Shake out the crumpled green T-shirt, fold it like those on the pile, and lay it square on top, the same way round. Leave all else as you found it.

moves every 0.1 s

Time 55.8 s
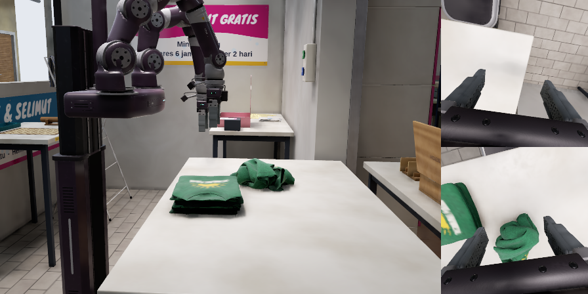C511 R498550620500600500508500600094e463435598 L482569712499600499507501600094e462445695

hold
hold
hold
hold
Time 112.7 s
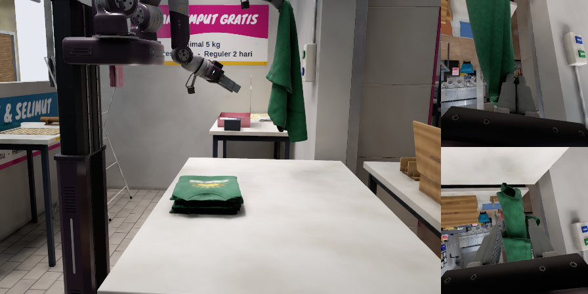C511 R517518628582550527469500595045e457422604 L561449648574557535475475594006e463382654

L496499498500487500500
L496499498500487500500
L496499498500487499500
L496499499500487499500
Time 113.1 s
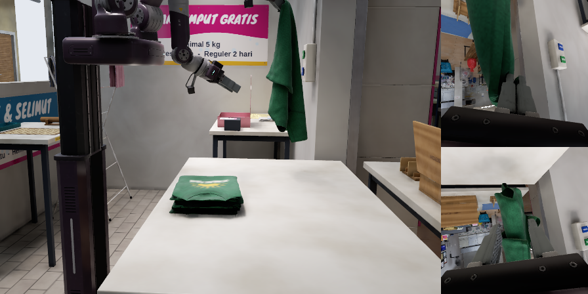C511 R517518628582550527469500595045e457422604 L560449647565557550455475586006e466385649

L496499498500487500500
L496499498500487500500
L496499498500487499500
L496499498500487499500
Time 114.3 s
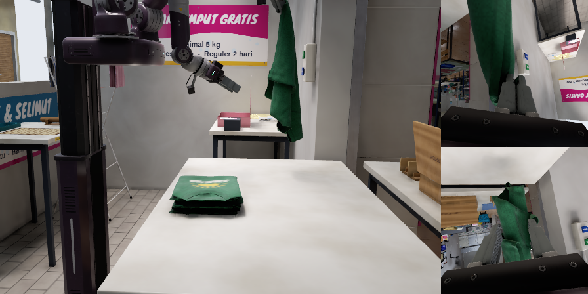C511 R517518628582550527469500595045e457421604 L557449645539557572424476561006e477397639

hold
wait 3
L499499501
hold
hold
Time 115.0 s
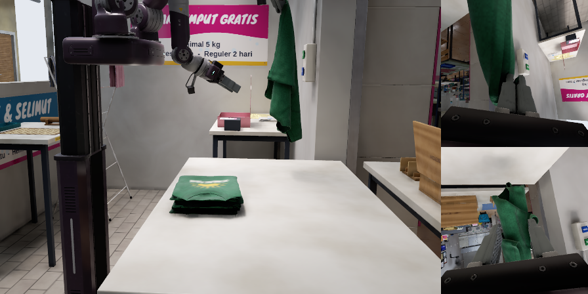C511 R517518628582550527469500595045e457421604 L557449645539557572424476561006e477397639

hold
hold
hold
hold
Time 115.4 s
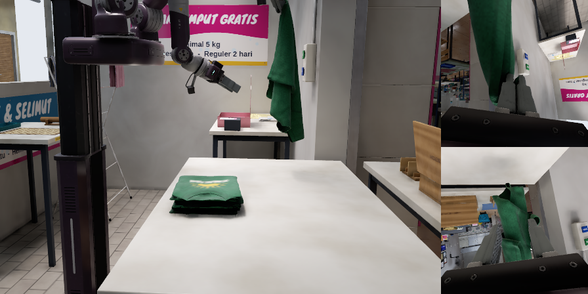C511 R517518628582550527469500595045e457421604 L557449646539557572424476561006e477397639

hold
hold
hold
hold
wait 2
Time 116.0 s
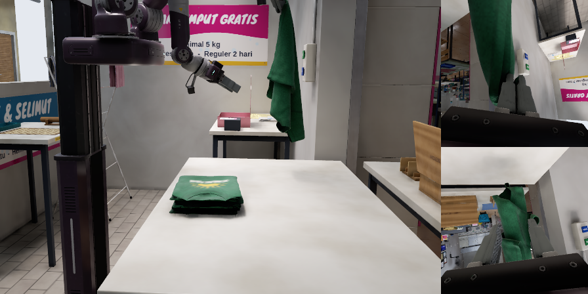C511 R517518628582550527469500595045e457421604 L557449646539557572424476561006e477397639

hold
hold
hold
hold
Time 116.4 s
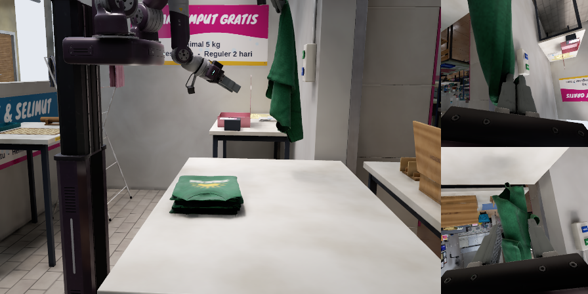C511 R517518628582550527469500595045e457421604 L557449646539557572424476561006e477397639

hold
hold
hold
hold
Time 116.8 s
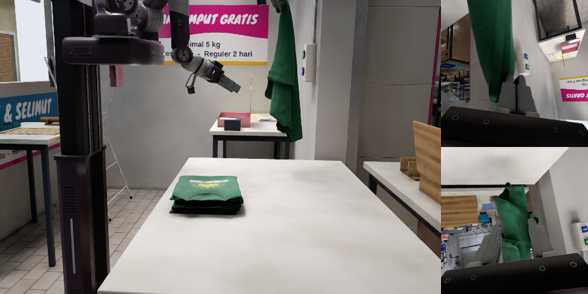C511 R517518628582550527469500595045e457421604 L557449646539557572424476561006e477397639

hold
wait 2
R503497501500503499500
R507494502500506499497
R513491505500509499500
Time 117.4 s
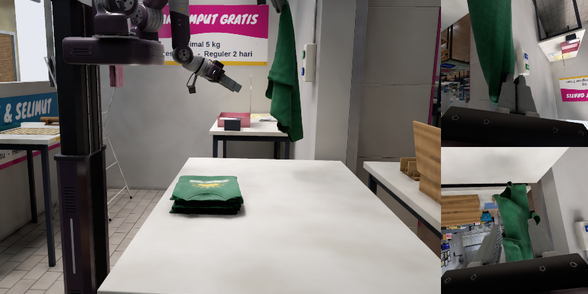C511 R518517628583550524472500596045e457421605 L557449645539557572424476561006e477397639

R516488506500511499500
R518488506500512499500
R518487506500513499497
R517487506500513499500
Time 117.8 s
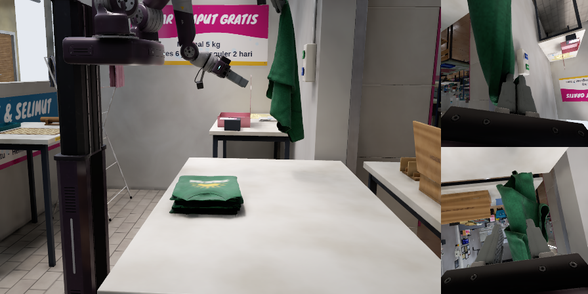C511 R526512631587549509490500599039e457420610 L557449646539557572424476561006e477397639

R517487507500513499500
R517487506500513499500
R517487506500513499497
R517487506500512499500
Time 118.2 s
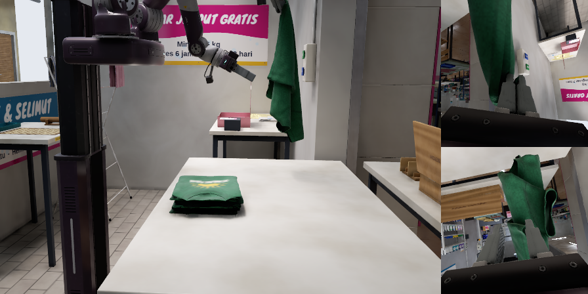C511 R533508633588548494506500600036e459419615 L557449646539557572424476561006e477396639

R516488506500512499500
R513489505500510499500
R509492503500507499500
hold
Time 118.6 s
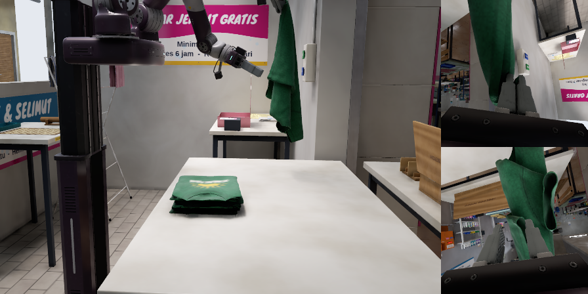C511 R540503635586547479523500597036e462420619 L557449646539557572424476561006e477396639

R500498500
hold
hold
hold
hold
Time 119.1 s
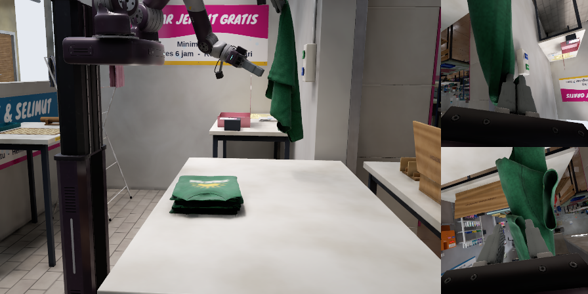C511 R540503635586547479524500597036e462420619 L557449646539557572424476561006e477396639

R499499500500501500500
hold
hold
hold
R501500502500500500506
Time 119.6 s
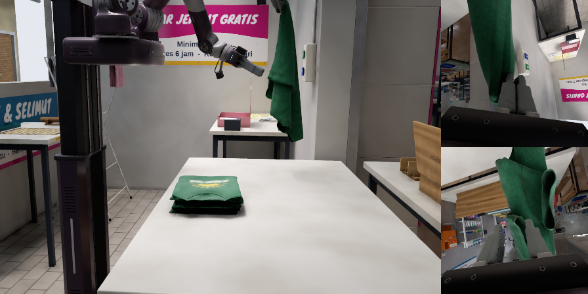C511 R540503636586547478525500597036e462420620 L557449646539557572424476561006e477396639

R504502505
R508505504
R512507501
R514507498
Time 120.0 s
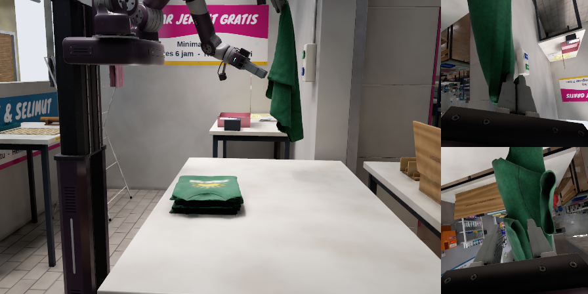C511 R543505637586547478525500597042e465423621 L557449646539557572424476561006e477396639

R514507497
R512506496
R508505497
R504502498
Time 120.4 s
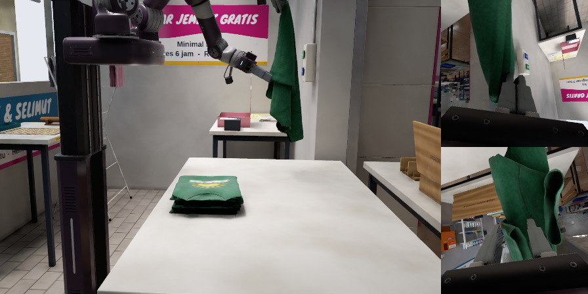C511 R550508636586547478525500597042e468427620 L557449646539557572424476561006e477396639

hold
hold
hold
hold
R501498499500499500489
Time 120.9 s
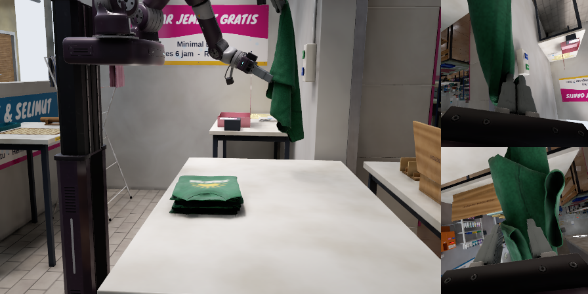C511 R550509636586547478525500597042e468427620 L557449646539557572424476561006e477396639

R502498498500500500478
R502498497
R501498497
hold
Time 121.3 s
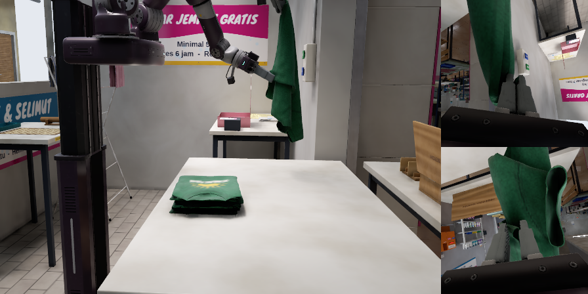C511 R551508635586547478525500597020e469427619 L557449646539557572424476561006e477396639

hold
R498499499500500500490
hold
R499499499500500500497
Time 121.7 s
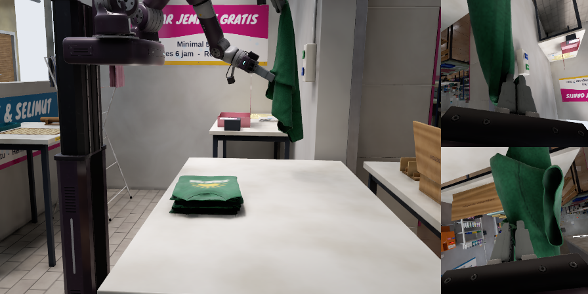C511 R551508634586547478525500597010e469427619 L557449646539557572424476561006e477396639

R499499499
R499499499501500500495
hold
hold
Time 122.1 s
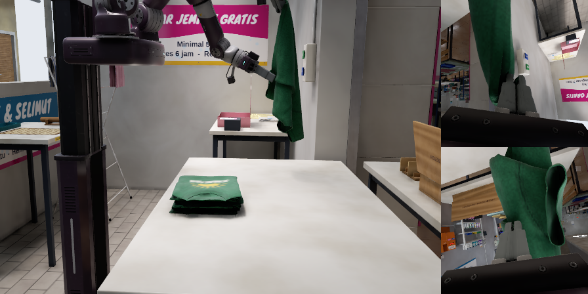C511 R552508634586547479525499597002e469427619 L557449646539557572424476561006e477396639

hold
R498499500
hold
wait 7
R497498498499498500500 L499499502502502500500
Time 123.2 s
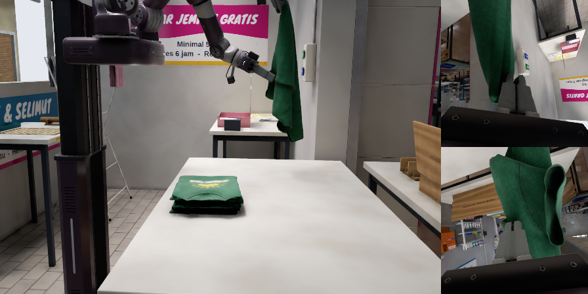C511 R551508634586547479525499597002e469427619 L557449646539557572424476561006e477396639

R496497496498495500500 L498500504503506501500
R494496494497493500500 L497502506504509502500
R493495492497492500500 L497503508505512503500
R492494492497491501500 L497503509505513503500
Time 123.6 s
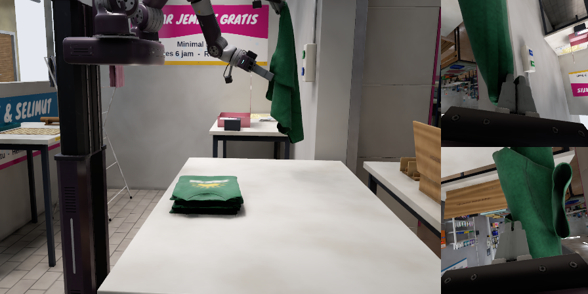C511 R550507632587547485516503599002e468424616 L557450648546554570433470568006e474393642

R492495491497490501500 L498502510505513503500
R492495491496490501500 L498503510505513503500
R492495491496490501500 L498504510506513503500
R493495492496491501500 L497503509506513503500
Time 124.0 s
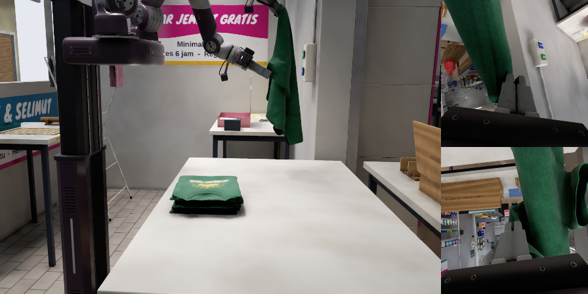C511 R546505629588548495501509600002e466419610 L557451653557552564449462577006e470388646

R493495492497491501500 L497503508505513504500
R493495492497491501500 L497503508505513504500
R493494492496490501500 L496503509505513503500
R493493492496490501500 L496504509506513503500
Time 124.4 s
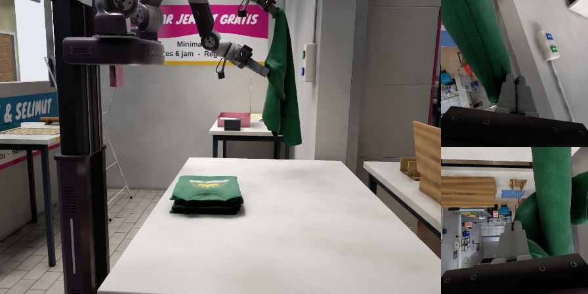C511 R544503626587549503489513599002e464415604 L556453656565550557464455581006e466385651

R493493492496491500500 L495503509506512503500
R495492492494492500500 L494504508507512504500
R495490492493492500500 L494504509508511504500
R495488492493492499500 L494504510509511504500
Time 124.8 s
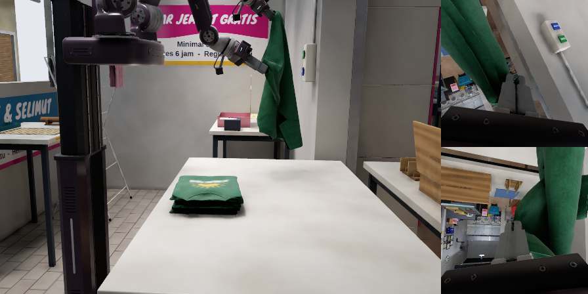C511 R542500622586550511475521594002e462411599 L554455660573549548484444581006e463382654

R494488492493492499500 L493504510509511503500
R495487492492492499500 L492504510509511503500
R495486492492492499500 L492504509508511503500
R495486492492492499500 L491504509508511504500
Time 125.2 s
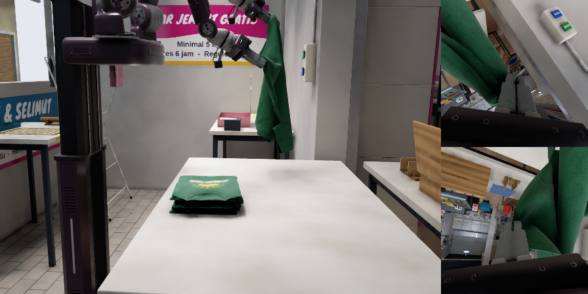C511 R540495619585550515466531589002e459406595 L552457664577547543497435576006e460381658

R495486493493492499500 L491505510509511504500
R496485493493493499500 L491504509509511504500
R496485494492493499500 L491504508509511504500
R496486494492492499500 L492505508509511503500
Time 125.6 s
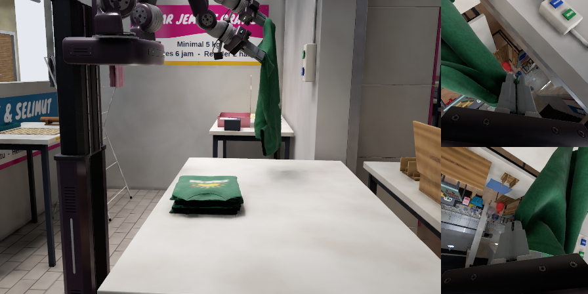C511 R539490616584551519457540581002e455401591 L549459668581547536513426566006e458380661

R496486495492492500500 L492504508509511503500
R496487496492492500500e497486494 L492504508508511504500e496499505
R496488497492492499500e499487497 L492504507509511504500
R496489497492493498500 L492504507509511504500
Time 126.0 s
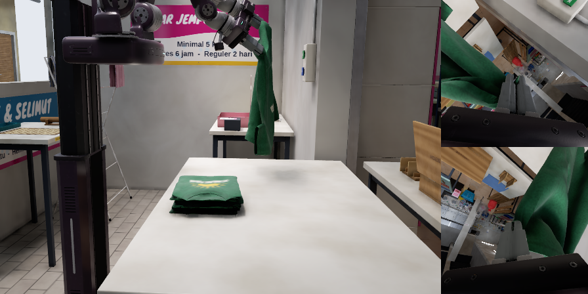C511 R537484614582553523448550570002e453396588 L546462671584547528527420553006e456379665

R496488498491493498500e496489497 L492505506509510504500e496499504
R495488498491493498500e497488498 L492504506509510504500e494501506
R495489498491493498500e496489498 L492504506510510504500e494501506
R495489498491493498500 L491504506510510505500
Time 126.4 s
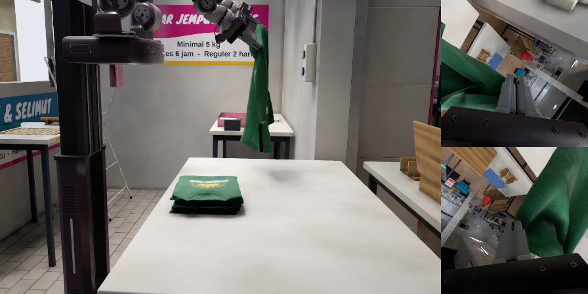C511 R536479613581554524443560556002e452391587 L543464674585549520541415535006e454379667

R495489499490493498500 L492504505509510505500
R496489499491493498500 L492503505509510504500
R495489499491493498500 L492504505510510504500
R495489498491493498500 L492504505510511504500
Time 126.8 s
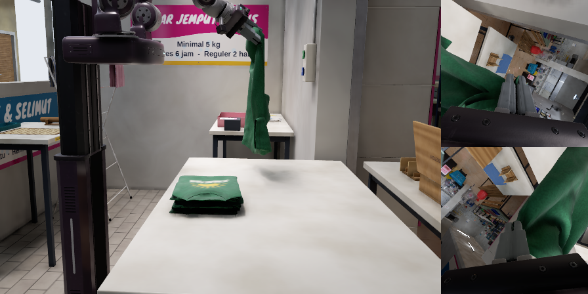C511 R534475613580555525440569541002e448388585 L540466677584552515550415516006e452378670

R495489499491493498500 L492504505509510504500
R496489499491493498500 L492504505509510504500
R496490499491494498500 L493504505509510504500
R496492498492495499500 L494504505508508504500
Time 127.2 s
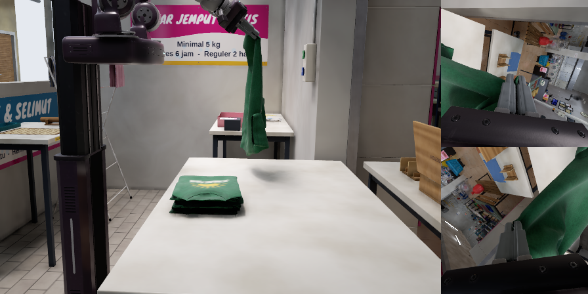C511 R533471613579556526438574527002e444386584 L538468679583555510555417499006e451378672

R497493499494496499500 L495502503506506503500
R498496499 L497500501
hold
hold
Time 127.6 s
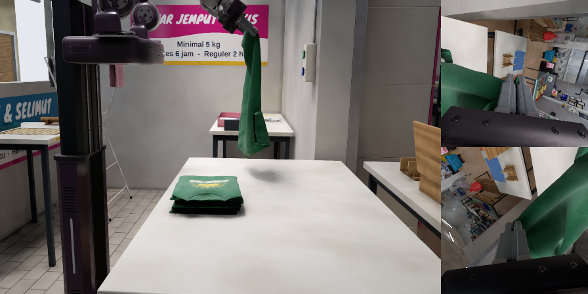C511 R532469612578557525438576519002e443385583 L537469680582557507558419489006e450378672

hold
hold
hold
hold
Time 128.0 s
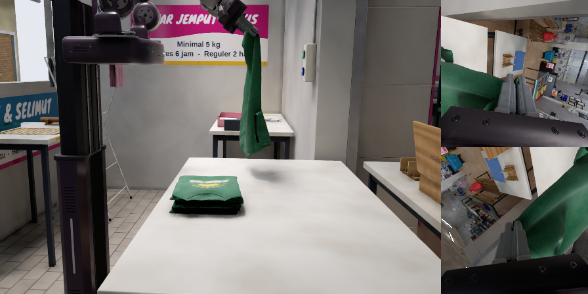C511 R532469612578557525438576519002e443385583 L537469680582557507558419490006e450378672

hold
hold
hold
hold
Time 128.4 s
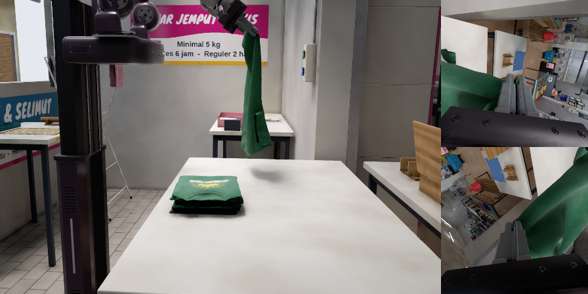C511 R532469612578557525438576519002e443385584 L537469680582557507558419490006e450378672

hold
hold
hold
hold
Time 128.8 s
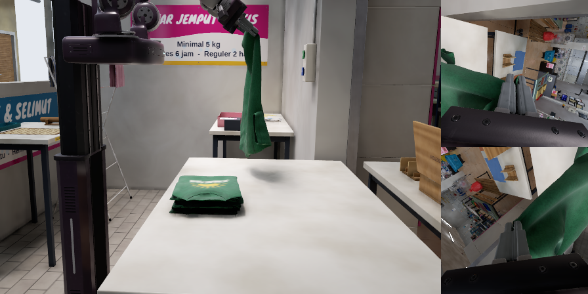C511 R532469612578557525438576519002e443385584 L537469680582557507558419490006e450378672

hold
hold
hold
hold
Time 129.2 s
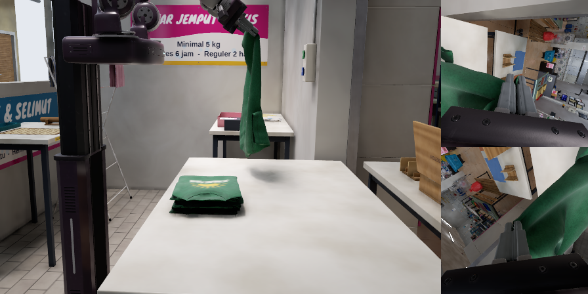C511 R532469612578557525438576519002e443385584 L537469680582557507558419490006e450378672

hold
hold
hold
hold
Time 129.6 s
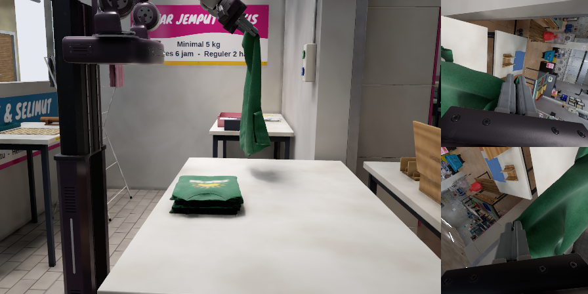C511 R532469612578557525438576519002e443385584 L537469680582557507558419490006e450378672

hold
hold
hold
hold
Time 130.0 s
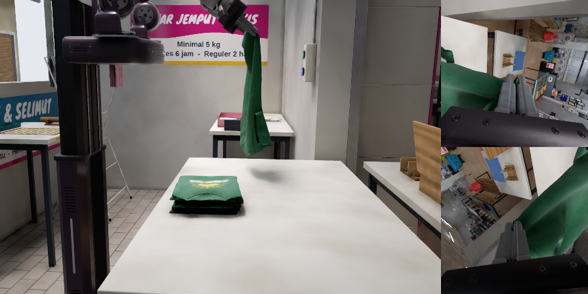C511 R532469612578557525438576519002e443385584 L537469680582557507558419490006e450378672

hold
hold
hold
hold
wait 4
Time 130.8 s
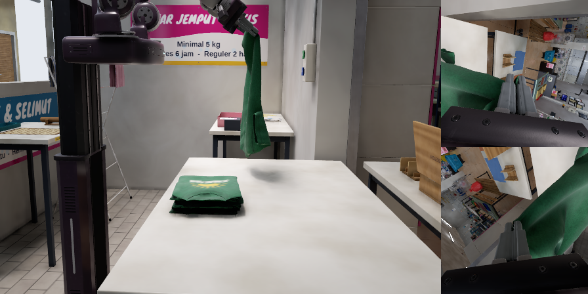C511 R532469612578557525438576519002e443385584 L537469680582557507558419490006e450378672

hold
hold
hold
hold
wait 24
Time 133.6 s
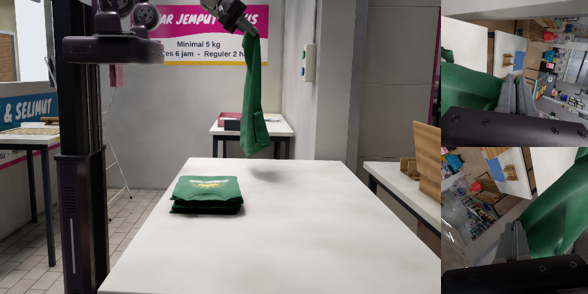C511 R532469612578557525438576519002e443385584 L537469680582557507558419490006e450378672

R499499498 L499499501
R498499496 L499499503
R498499495e501498499 L499499505
R498499495e503496499 L499499505e501499501
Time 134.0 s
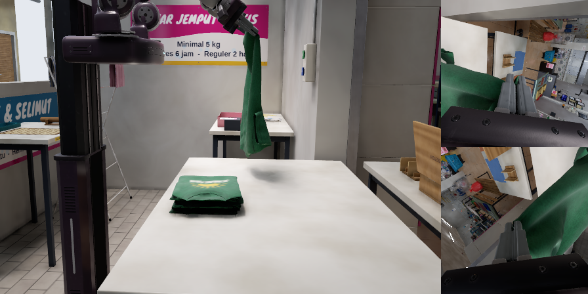C511 R532469611578557525438576519002e443385583 L537469681582557507558419490006e451378673

R499499494e503497499 L499499505e499502502
R499500494e502498499 L499500505e498503502
R499499494e502498499 L499499505e499501502
R498499495 L499498505e501499502
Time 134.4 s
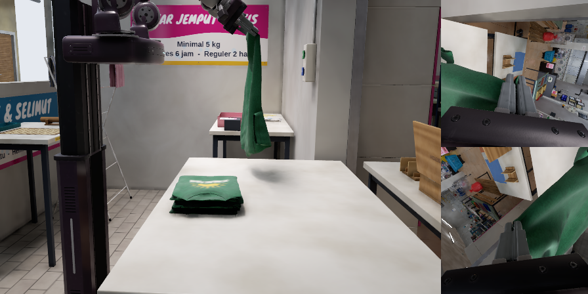C511 R532469609578557525438576519002e444383583 L537469683582557507558419490006e450378674

R498499495 L499499505501500500500
R498499494 L499499505
L499499503
R499499498
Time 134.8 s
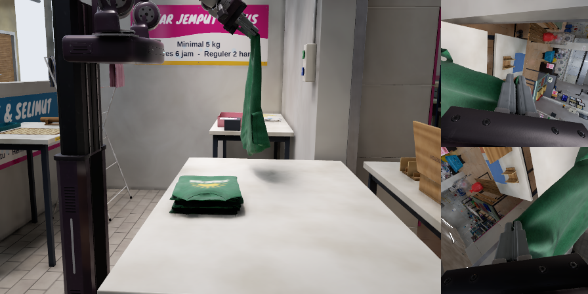C511 R532469607578557525438576519002e444383582 L537469685582557507558419489006e451378674

L498499500
hold
hold
hold
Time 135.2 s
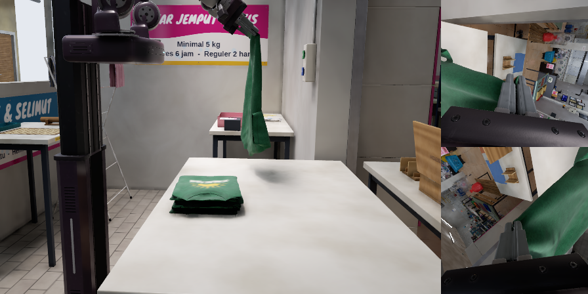C511 R532469607578557525438576519002e444383582 L537469685582557508558419489006e451378674

hold
hold
hold
hold
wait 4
